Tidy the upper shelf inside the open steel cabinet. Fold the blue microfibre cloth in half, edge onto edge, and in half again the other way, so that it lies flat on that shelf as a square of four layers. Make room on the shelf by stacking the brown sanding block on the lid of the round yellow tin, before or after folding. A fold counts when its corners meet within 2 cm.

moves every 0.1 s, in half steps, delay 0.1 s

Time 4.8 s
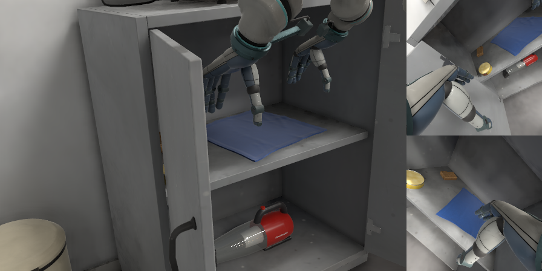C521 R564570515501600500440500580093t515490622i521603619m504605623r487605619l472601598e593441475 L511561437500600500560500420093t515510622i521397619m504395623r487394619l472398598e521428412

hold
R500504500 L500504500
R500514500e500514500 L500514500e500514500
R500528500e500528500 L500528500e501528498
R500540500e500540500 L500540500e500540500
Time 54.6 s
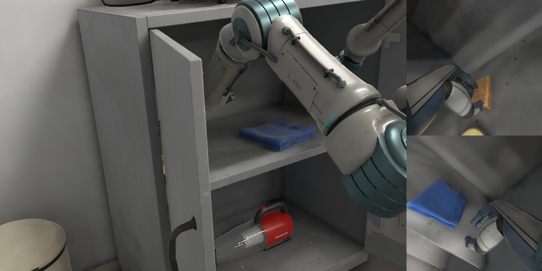C521 R587596548500600500455500590030t515525622i521570623m504570623r488570620l473572608e636497468 L477605522482596521564528428030t515475622i521430623m504430622r487430619l472428608e524521422

L490502503496500501500e497508503
L487502504494500502500e497510505
L483502505492500500500e493514506
L481502506492502500500e490518507
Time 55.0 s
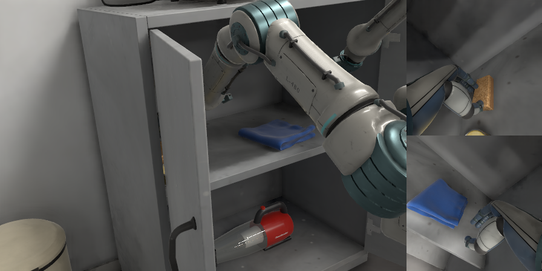C521 R587596548500600500455500590030t515525622i521570623m504570623r488570620l473572608e636497467 L475605523481597516563525427030t515475622i521430623m504430622r487430619l472428608e523524423

L481506506489504499500e490520507
L481506507489506497500e490524507
L483506507488508495500e488526508
L486506510490512495500e488526508
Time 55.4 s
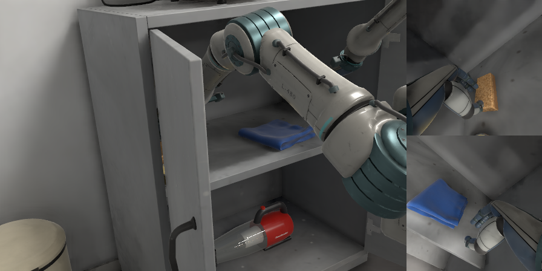C521 R587596548500600500455500590030t515525622i521570623m504570623r488570620l473572608e636497467 L471607524483598510561518423030t515475622i521430623m504430622r487430619l472428608e521527424

L491504511492514494500e488526508
L494502514494518493500e490528507
L496500516496520493500e491528507
L499496517498520492500e492526502
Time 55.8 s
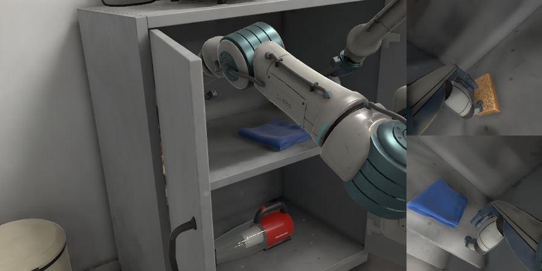C521 R587596548500600500455500590030t515525622i521570623m504570623r488570620l473572608e636497467 L469607527489599506553511416030t515475622i521430623m504430622r487430619l472428608e518533426

L501496516500520494500e491526505
L501494516505520494500e492520502
L500492515505518496500e494518502
L501492512506514498500e494514502
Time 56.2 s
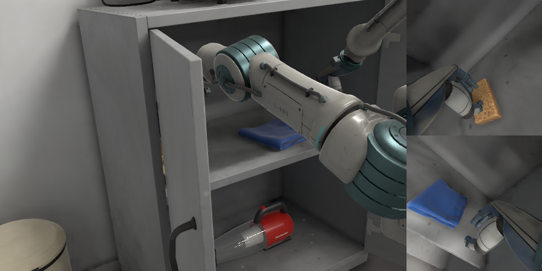C521 R587596548500600500455500590030t515525622i521570623m504570623r488570620l473572608e636497468 L470606531495599509539510408030t515475622i521430623m504430622r487430619l472428608e516540427

L501494510504512499500e498512499
L500496506504508499500
hold
hold
